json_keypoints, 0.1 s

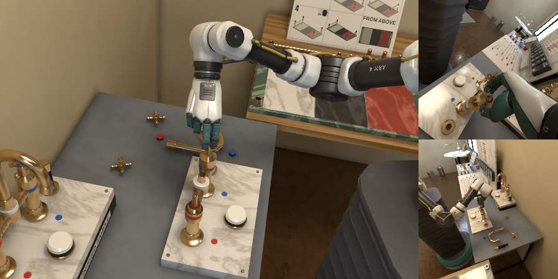R 407 -330 225, 0 0 -100, 9 100 0, 34, tips 14 22 124, 24 70 125, 6 71 125, -10 43 56, -22 42 51. Base. Camera 531 427 938, -12 -72 -69, -99 8 8
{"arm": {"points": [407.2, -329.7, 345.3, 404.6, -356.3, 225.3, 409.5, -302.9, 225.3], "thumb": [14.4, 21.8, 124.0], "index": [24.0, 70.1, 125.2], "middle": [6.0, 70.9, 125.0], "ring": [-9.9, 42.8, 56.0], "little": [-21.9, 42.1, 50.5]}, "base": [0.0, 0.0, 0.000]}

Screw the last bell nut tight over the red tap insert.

{"arm": {"points": [405.5, -331.5, 345.3, 403.5, -350.6, 225.2, 407.1, -311.9, 225.3], "thumb": [15.2, 38.8, 120.0], "index": [22.6, 61.0, 123.3], "middle": [5.8, 63.0, 122.4], "ring": [-10.2, 42.2, 55.9], "little": [-21.2, 41.3, 50.8]}, "base": [4.6, 23.5, 0.005]}
